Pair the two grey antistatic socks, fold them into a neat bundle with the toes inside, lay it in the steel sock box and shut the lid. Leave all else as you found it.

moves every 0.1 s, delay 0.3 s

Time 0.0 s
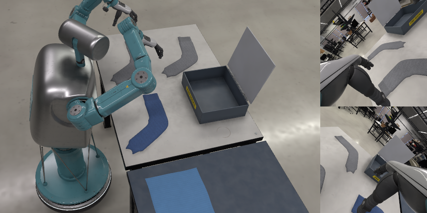C548 R508791589501600500598499520096t515488623i521606624m504606625e504764517 L475798664500600500402500480096t515512623i521394624m504394625e409803684

hold
B499504499
B497513495
B495526490
B493539486
B491549483
B490555481
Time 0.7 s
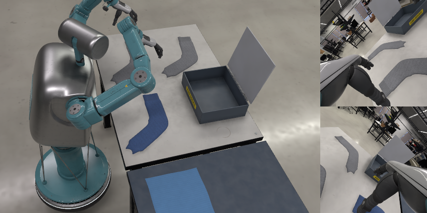C548 R507791591501600501598499519096t515488623i521606624m504606625e503764518 L475798667500600500402500481096t515512623i521394624m504394625e409803686

B489559479
B489560478
B489559479
B490554481
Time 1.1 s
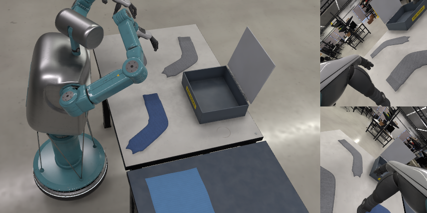C548 R501791606501600500599499513096t515488623i521606624m504606625e494764532 L473798683500600500401500487096t515512623i521394624m504394625e408803704

B492545484
B494535487
B495523491
B498510496
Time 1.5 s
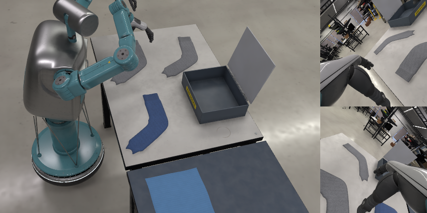C548 R496791624501600500600499507096t515488623i521606624m504606625e484764551 L472798703500600500400500493096t515512623i521394624m504394625e409803728

hold
hold
hold
hold
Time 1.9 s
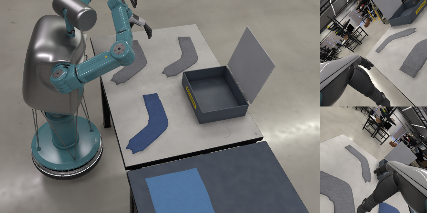C548 R494791630501600500600499505096t515488623i521606624m504606625e479764559 L472798709500600500400500495096t515512623i521394624m504394625e410803738

hold
hold
R505502499500498500500t500501500i500499500m500499500 L509501499t500498500i500501500m500501500
R511503498500496500500t500506502i500496501m500498500e501498492 L518501498500499500500t500494502i500504501m500502500
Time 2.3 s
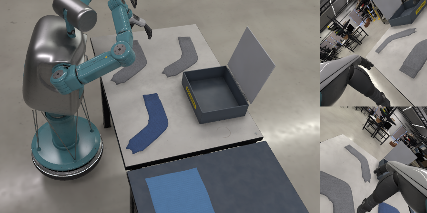C548 R495791629501600500600499505096t515488623i521606624m504606625e480764558 L473798708500600500400500495096t515512623i521394624m504394625e410803738

R516505497500495500500t500502500i500499500m500499500e500495488 L526502497t500496501m500504500
R518507497500494500500t500504501i500496501m500498500e500495487 L529502496i500503501m500502500
R519509497500493500500m500499500e501497488 L533503496500499499500t500497501i500503501
R521509497500493500500t500508502i500493502m500497501e501498488 L537504495500498499500t500497500i500504500m500503500
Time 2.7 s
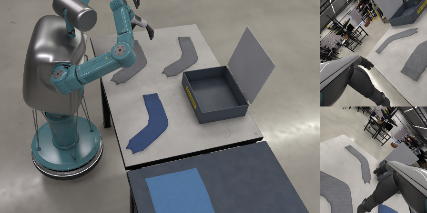C548 R498792629501600500600499509096t515491624i521603625m504605625e480764557 L478798708499600500400499494096t515509624i521397625m504395625e410800738

R521511497501492500500t500504500i500496500m500495500e503503486 L539505494500498499500i500501500m500501500
R523513496501491500500t500504500i500496500m500492500 L541507494499498499500t500492501i500504501m500503500
R524514496500491500500m500496499 L544508494499498499500t500498500i500503500m500504500
R523514496500491500500t500503500i500497500m500495500 L544509494500498499500t500497500m500505500
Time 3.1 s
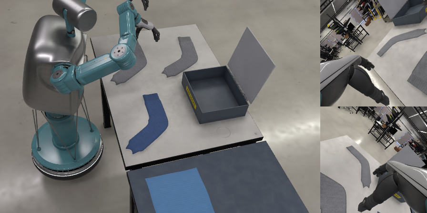C548 R506796628501600500598499518090t515496625i521598626m504603626e480762552 L492800706499600500400499492090t515505625i521402626m504398625e408781737

R523516496500490499500t500504500i500497500m500495500 L544511494t500499499m500505500
R523518496500490499500t500506499i500494499m500492500 L545513495500498499500t500498499i500502499m500505500
R522519496500490500500t500503500i500497500m500495500 L545514496t500497500i500503500m500505500
R521519497501489500500t500505500i500495500m500495500 L544515496500498498500t500495500i500504500m500505500
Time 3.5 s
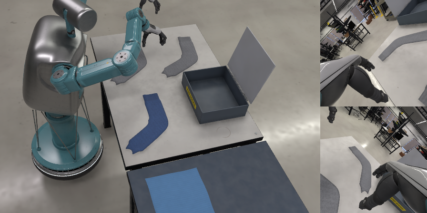C548 R515802626501600500595499532081t515499625i521595626m504596625e483767547 L510804704499600500401499489082t515501625i521405626m504402625e417763730

R520519497501489500500t500505500i500495500m500495500 L543517496500498498500t500495500i500505500m500505500
R519520497500490500500t500507500i500493500m500495500 L542517496500498499500i500507500m500505500
R518520497500491500500t500504500i500496500m500495500 L541517497500498499500t500496500i500504500m500505500
R518520497500492500500t500504500i500495500m500495500 L539517497500498499500t500496500i500505500m500505500
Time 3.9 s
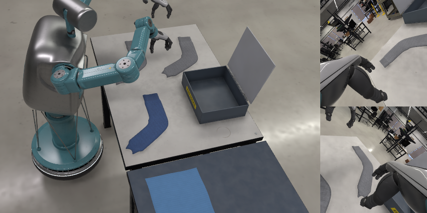C548 R525810625501600500589499546070t515504625i521589626m504589625e485774544 L528810703499600500401499487074t516497625i521408626m504408625e433756722

R517521498500493500500t500504500i500495500m500495500 L537518496t500495500i500504500m500505500
R514521499500494500500m500495500 L535520496500498499500i500504500m500505500e530522486
R512521499501495499500t500504500i500496500m500496500 L531522497t500496500i500505500m500505500
R511521499501495499500t500504500i500497500m500496500 L527524498t500496500i500505500m500505500
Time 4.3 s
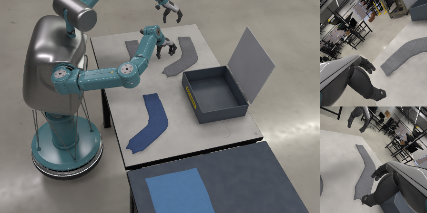C548 R532818624500600500582500557058t515510624i521583626m504583625e487781542 L545817701499600500401499484063t516492624i521415626m504414625e449758714

R509521498500495500500t500501500i500499500m500499500 L524523497500499499500t499496500
R507518499500496500500t500507499i500495499m500497499 L522521498t500494500i500504500
R506515499500497500500t500501500i500498500m500499500 L519518499500499499500t500486498i500509499m500505499e517521488
R505512499500497500500t500504500i500497500m500498500 L515514498t500501500i500501500m500501500e513525494
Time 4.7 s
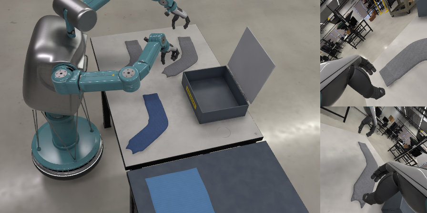C548 R538827623501600501577499563048t515515624i521578626m504578625e488787542 L557826700500600500402500482052t516488624i521420626m504420625e461767707

R503508500t500499500i500501500 L508509499500499500500t500502500e508519498
hold
Rt500499500
Rm500501500
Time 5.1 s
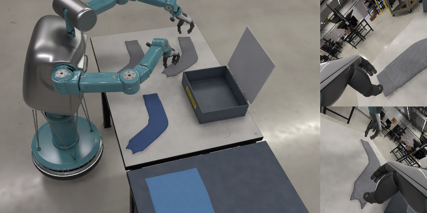C548 R540833623501600501574499567043t515517624i521575625m504576625e488791542 L564833699500600500402500481039t515479624i521427625m504424625e468776702

hold
R500501500 L500502500
R500504500 L500504500
R500507499 L501506500
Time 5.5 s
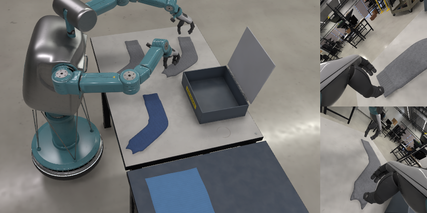C548 R540834623501600501574499567044t515517624i521576625m504576625e488791542 L565833699500600500402500480047t515484624i521423626m504422625e469778702

R500509499 L501508501
R500510500 L501510500
R500511500 L501512500
R500511500 L501512500
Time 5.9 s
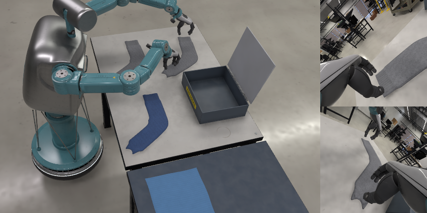C548 R540836623501600501574499567044t515517624i521576625m504577625e488792542 L565835700500600500402500480047t515484624i521423626m504422625e469779702

R501511500 L501512500
R501510500 L500510499
R501509499 L500508499
R500506499 L500505500
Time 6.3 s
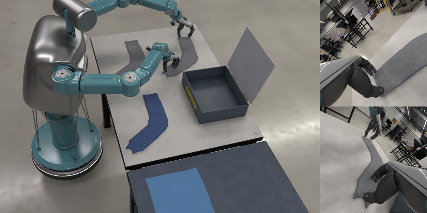C548 R540840623501600501574499567044t515517624i521576625m504577625e488794542 L565840700500600500402500480047t515484624i521423626m504422625e470781702

hold
hold
hold
R500501500 L500501500
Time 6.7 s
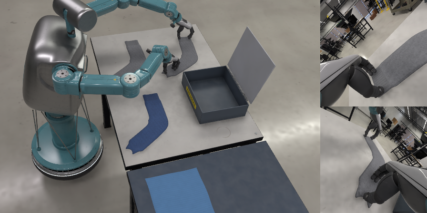C548 R540843622501600501574499567044t515517624i521576625m504577625e488796542 L565843699500600500402500480047t515484624i521423626m504422625e470782702

R500502500 L500502500
R500502500 L500503500
R500502501 L500503500
hold
Li500499500
L500502500
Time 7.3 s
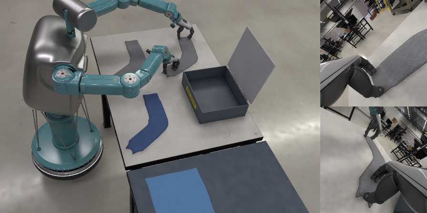C548 R540844622501600501574499567044t515517624i521576625m504577625e488797542 L565844699500600500402500480046t515484624i521423626m504423625e470783702

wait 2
Ri500500501m500500501 Li500498500
hold
R501501500t500501500 Lt500497500i500501500
R502502501t500509499i500495499m500497499 Lt500491499i500506499m500502500
R502502501t501519496i500488497m500494498 Lt501482497i500512498m500506499
R502501501t502528493i500483496m500491498 Lt502472493i500519496m500510498
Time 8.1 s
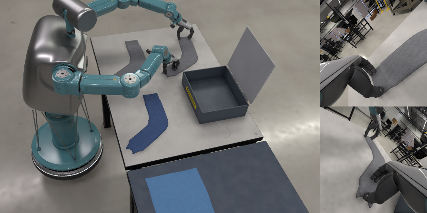C548 R540844623501600501574499567044t515517624i521576626m504576626e488797542 L565844699500600500402500480047t515484624i521422625m504423625e470783702

R502501501t502527491i500482495m500490497 Lt502473492i500519496m500511498
R502500501t502518494i500487497m500491498 Li499514497m500510498
R502500502i500492498m500492499 L500500500t501490497i499509498m500509499
R502500502t500502501i500496500 Lt500497500i500506499
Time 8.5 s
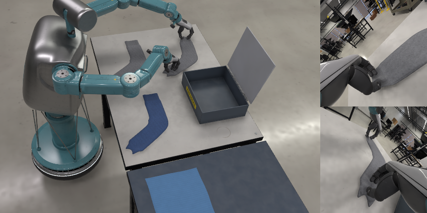C548 R541844623501600501574499567013t517538620i521562623m504569624e488797543 L565844699500600500402500480015t516463620i521437623m504429624e470783702

R502500502t498483507i500508503m500504503
R501500502t498485506i500508503m500505503 Lt500499501i500505499m500502501
R501500502t499493504i500503502m500502502 Li500506499m500502501
R501500502t500496502i500503501m500501501 L500500499t500499501
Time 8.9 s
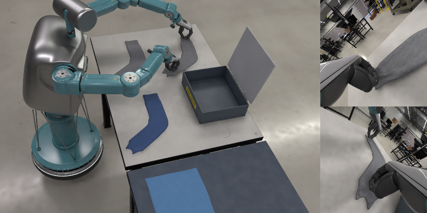C548 R542844624501600501574499567000t517546618i521557622m504560622e488797544 L565844699500600500402500480000t516455619i521442623m504439622e470783702

R502500502t501507499i500498500m500499500 Lt501492497i499509497m500504499
Rt502517494i500492497m500495498 Lt501492497i499509497
R502501501t503526489i499485494m500492497 Lt502485494i499513495m500506498
R502501502t503523489i499485494m500492497 Li500514495
